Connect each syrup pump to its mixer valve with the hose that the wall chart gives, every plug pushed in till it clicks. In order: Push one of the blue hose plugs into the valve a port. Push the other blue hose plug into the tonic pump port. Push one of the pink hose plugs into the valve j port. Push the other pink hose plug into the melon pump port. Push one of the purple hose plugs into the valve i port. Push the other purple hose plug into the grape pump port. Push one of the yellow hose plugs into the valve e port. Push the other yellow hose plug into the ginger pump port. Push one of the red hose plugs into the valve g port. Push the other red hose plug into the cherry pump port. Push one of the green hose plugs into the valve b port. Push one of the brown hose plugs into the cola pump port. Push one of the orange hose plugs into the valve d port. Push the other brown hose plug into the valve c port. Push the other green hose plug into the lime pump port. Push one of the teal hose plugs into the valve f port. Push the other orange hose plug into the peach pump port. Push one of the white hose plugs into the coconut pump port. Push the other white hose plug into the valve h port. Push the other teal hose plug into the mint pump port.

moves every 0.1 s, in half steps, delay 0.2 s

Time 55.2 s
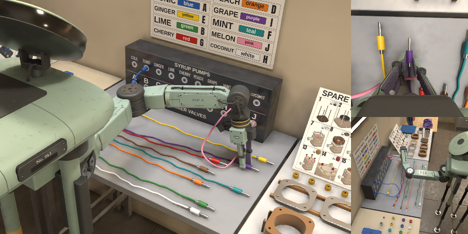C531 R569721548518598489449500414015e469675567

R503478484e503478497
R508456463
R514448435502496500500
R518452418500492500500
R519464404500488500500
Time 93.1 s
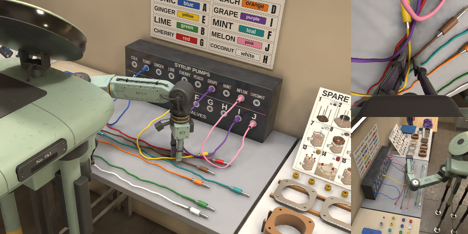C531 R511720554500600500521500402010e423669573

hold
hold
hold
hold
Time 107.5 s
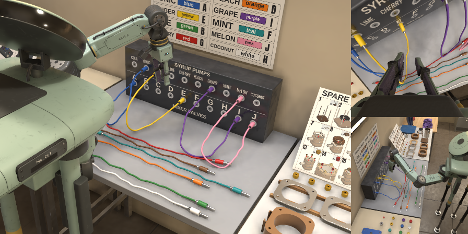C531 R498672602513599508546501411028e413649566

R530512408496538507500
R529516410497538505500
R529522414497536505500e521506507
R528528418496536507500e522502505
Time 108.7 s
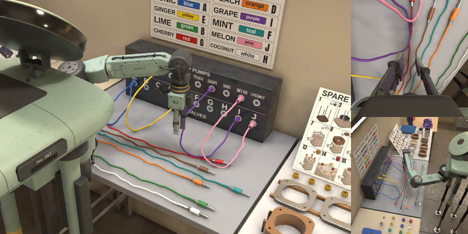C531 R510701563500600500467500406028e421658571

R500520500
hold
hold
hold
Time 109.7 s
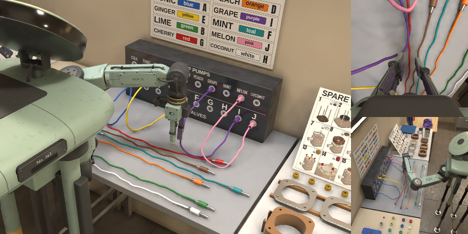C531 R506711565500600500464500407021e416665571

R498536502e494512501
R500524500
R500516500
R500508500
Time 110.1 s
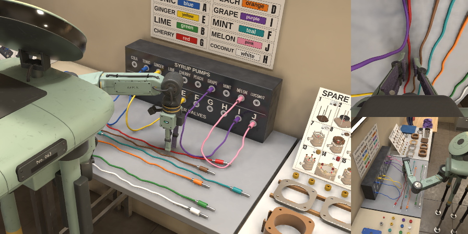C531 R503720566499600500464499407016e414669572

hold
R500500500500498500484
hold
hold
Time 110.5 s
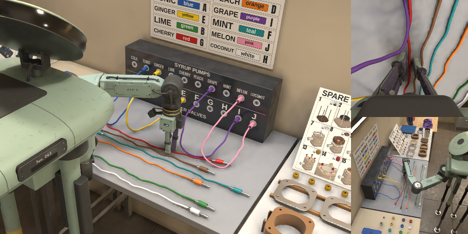C531 R503721566500600500464500407016e414669572

hold
hold
hold
hold
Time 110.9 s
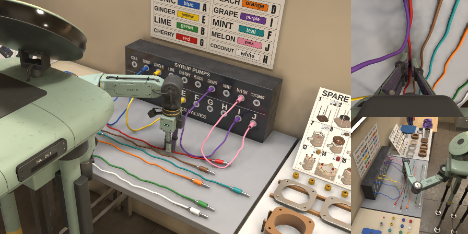C531 R503721566500600500465499406005e414669572

hold
R482488506
R463476510
R442472512
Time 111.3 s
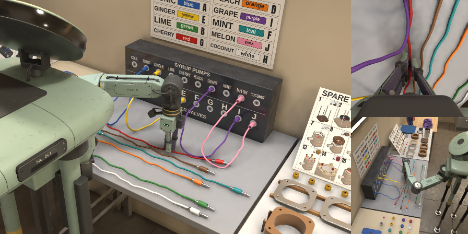C531 R503721566499600500464499407005e412669571

R430476512500502500500e432490475
R422478512
R425476508
R431466499500502502500e435460459
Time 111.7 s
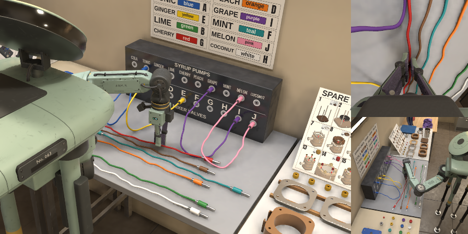C531 R490715569500600500464500407005e398668566

R439454487500504502500e444444457
R458436466500508502500e466454468
R478428448500512502500e484464480
R491432435500514502500e497464487
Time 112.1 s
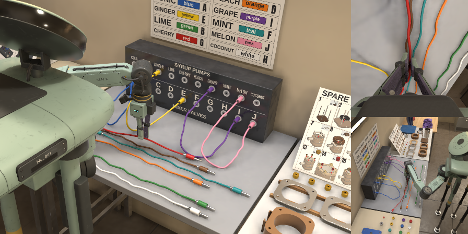C531 R475707568500600500462500408005e386660558

R497446426498514500500e502470490
R505478421498514500500e506484499
R510514424498512502500e513494507
R512544445498508502500e512510513
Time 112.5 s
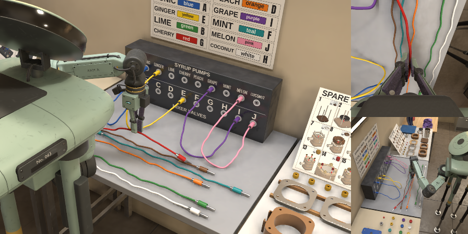C531 R473694553500600501452501412005e386653555

R509560469498506500500e506522511
R505566487
R503564497
R502564500
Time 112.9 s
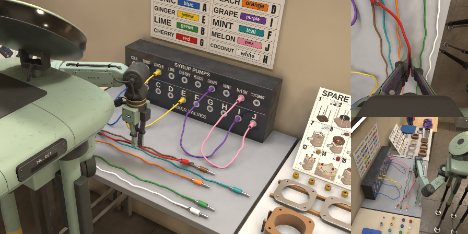C531 R475704543499600500447500415005e387657558

R502560500e499526506
R502548500e499518504
R500534500e498512502
R500516500
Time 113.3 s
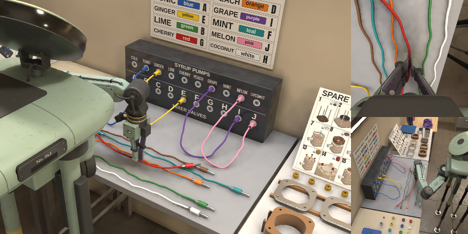C531 R476718543499600500447500415005e387663559

hold
hold
hold
R497472503500510500500
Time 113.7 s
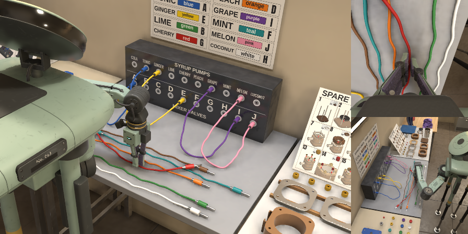C531 R476721543500600500447500415005e387664559

R492442507498522500500
R490422508498530500500
R491414512500534500500e498474491
R496414509500534502500e500440482
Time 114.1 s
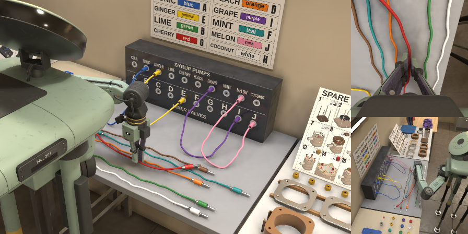C531 R475712544500600500438500421005e386662558

R501416504498534502500e507440485
R505434503498526500500e513468497
R505456503500518500500
R502480500
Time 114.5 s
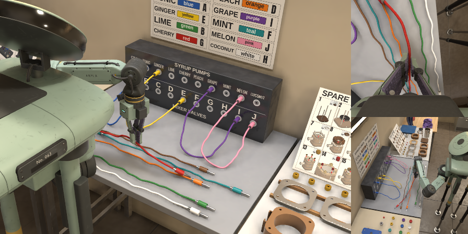C531 R474694545500600500421500439005e386652556

hold
R500500500
hold
hold
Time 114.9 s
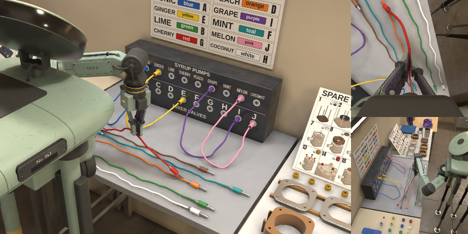C531 R474690546500600500418500443005e388651556

R495482503500502500500
R489466504
R485456505
R485456505
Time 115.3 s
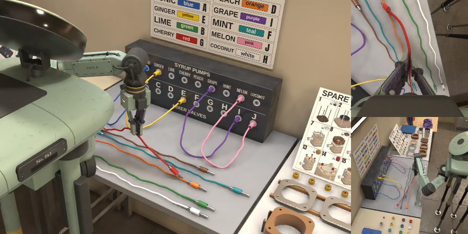C531 R474687546500600500417500444005e387651556

R489464504e494484489
R491476504
R495488503
hold
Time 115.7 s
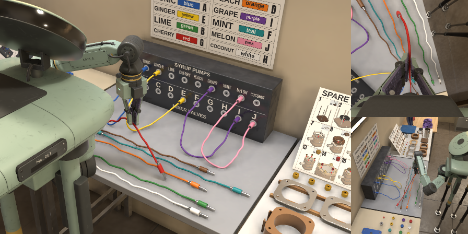C531 R471679547500600500417500444005e386648553

hold
hold
hold
hold
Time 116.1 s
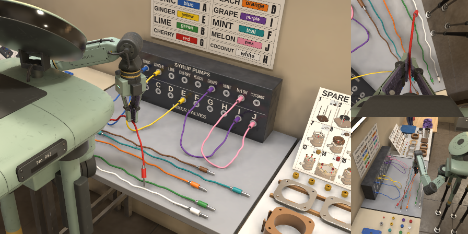C531 R470678547500600500417500444005e386648553

hold
hold
hold
hold
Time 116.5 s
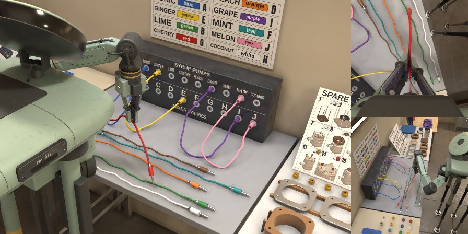C531 R470678547500600500417500444005e386648553

hold
hold
hold
hold
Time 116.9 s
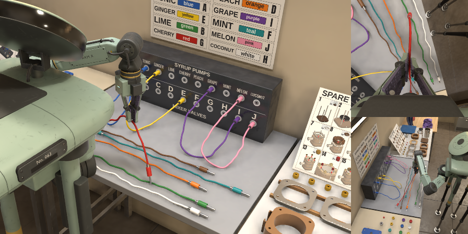C531 R470678547500600500417500444005e386648553

hold
hold
hold
hold
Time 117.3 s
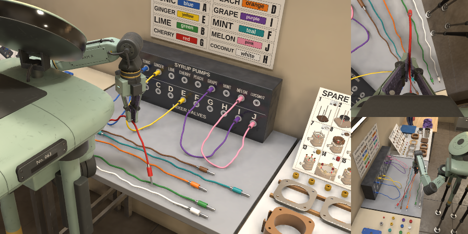C531 R470678547500600500417500444005e386648553

hold
hold
hold
hold
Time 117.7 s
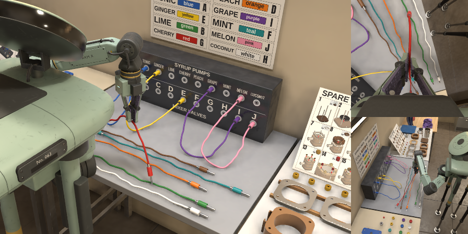C531 R470678547500600500417500444005e386648553

hold
hold
hold
hold
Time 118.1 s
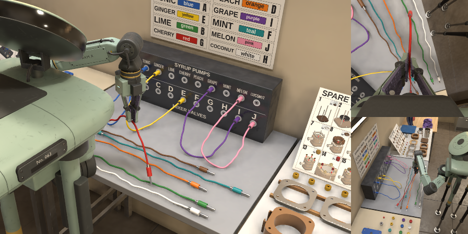C531 R470678547500600500417500444005e386648553

hold
hold
hold
hold
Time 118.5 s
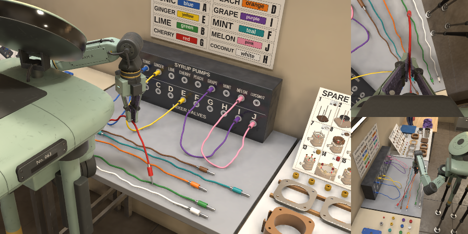C531 R470678547500600500417500444005e386648553

hold
hold
hold
hold
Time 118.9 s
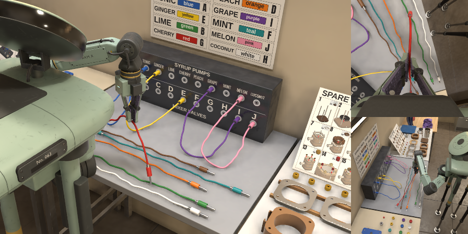C531 R470678547500600500417500444005e386648553

hold
hold
hold
hold
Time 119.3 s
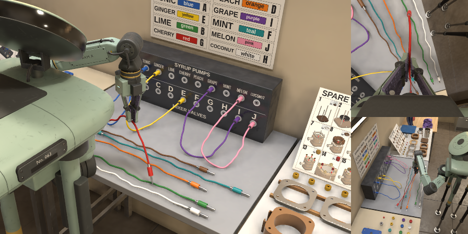C531 R470678547500600500417500444005e386648553

hold
hold
R505482497500494500500
R508468493500486500500
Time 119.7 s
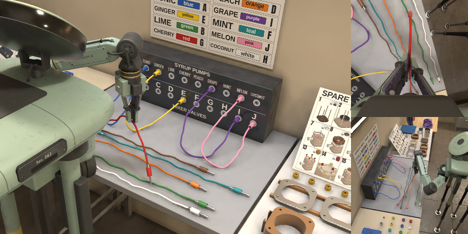C531 R470678547500600500417500444005e386648553

R508474490500480500500
R510490492500476500500
R510498492500474500500e499472485
R508500490500474500500e499472484
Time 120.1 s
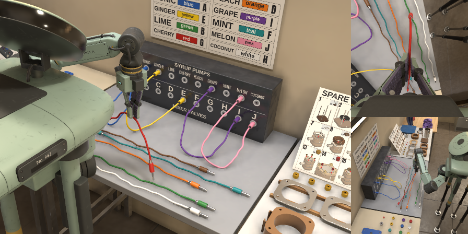C531 R472673546500600500424500435005e387642552

R508502490500476500500e499478485
R508508491500476500500
R506518493500482498500
R501528496500490498500
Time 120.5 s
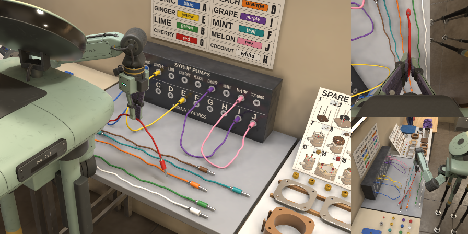C531 R474674544500600500438500421005e388637548

R498534500500494500500
R497538503e491512502
R495546503e487516501
R493556503e485522503
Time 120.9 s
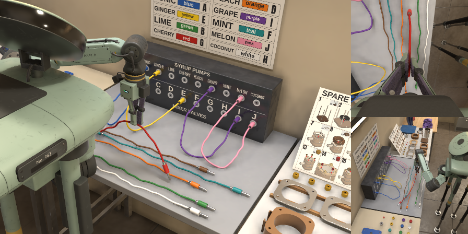C531 R474680543500600500445500417005e386639549

R493562505e485526505
R491566506e485530505
R491566506e485530505
R491566506e487530505
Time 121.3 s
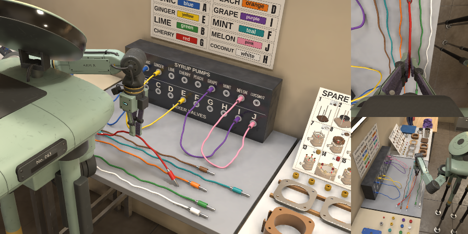C531 R473693544500600500445500417005e383644550

R493566505e489530506
R493568505e489532506
R493566505e489526504
R493556505
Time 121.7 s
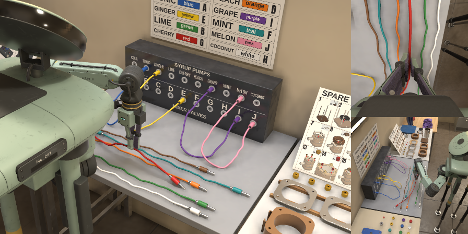C531 R471708545500600500445500417005e381651551

R493546503
R495532503
R498514500
hold
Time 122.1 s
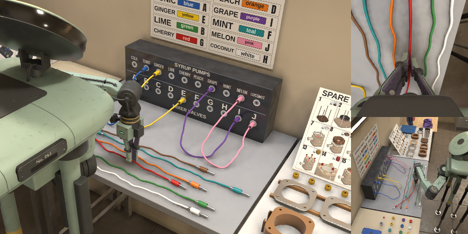C531 R469720546500600500445500417005e379656552

hold
hold
hold
hold
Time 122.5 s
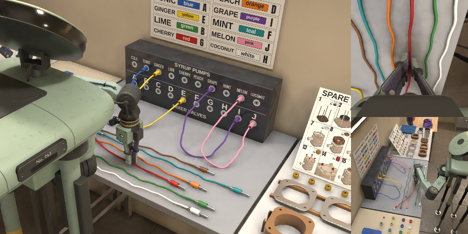C531 R469721546500600500445500417005e379656552

hold
hold
R500500502500500500523
hold
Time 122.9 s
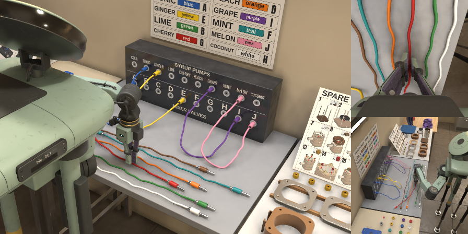C531 R469721546500600500445500417005e379656552

R500500500
hold
hold
hold
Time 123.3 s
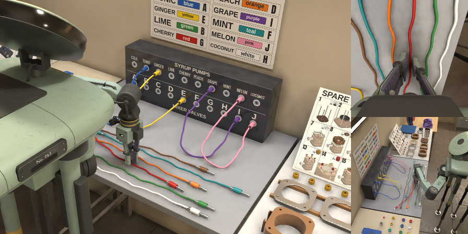C531 R469721546500600500445500417020e379656552

R502488500498500498500
R504464499497500495500
R517450487495500495500e504484499
R544454466493500492500e530474515
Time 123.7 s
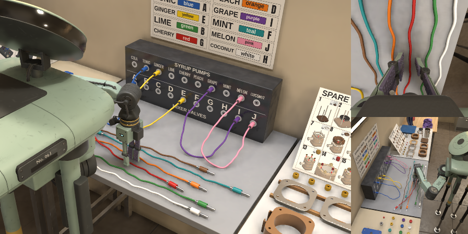C531 R470719546501600499445500417028e378656551

R568466449492500490500e553478532
R580480443492502490500e567482541
R585486438492502488500e577484541
R583490438494500489500e580482536
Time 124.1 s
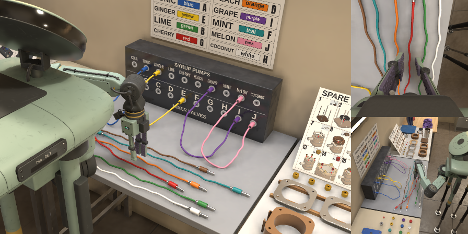C531 R481710538507600495444500417028e389651557

R582490440494500491500e586494539
R575492445494500491500e587518541
R563494454494500491500
R544494468495500493500
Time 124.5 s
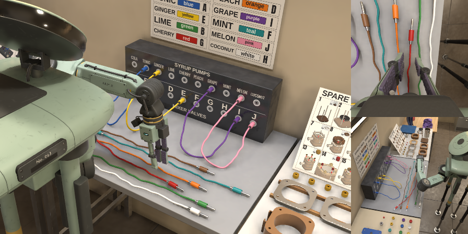C531 R499707525514599490444500417028e408650565

R527496481497500495500
R510498492
R502500498
hold
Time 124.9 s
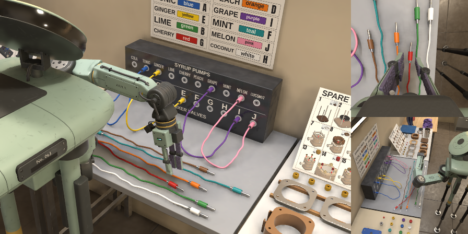C531 R507706518518598488444500417028e416650567

hold
hold
R479506514500504500494
R459516528500506500500
R457528530500506500500e444532492
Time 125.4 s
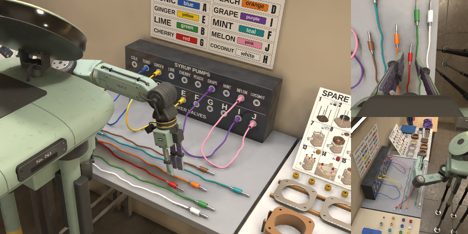C531 R507706519518598487443500418028e413651567

R467540522500506502500e459526493
R483542513
R493536505
R498532500502500500500
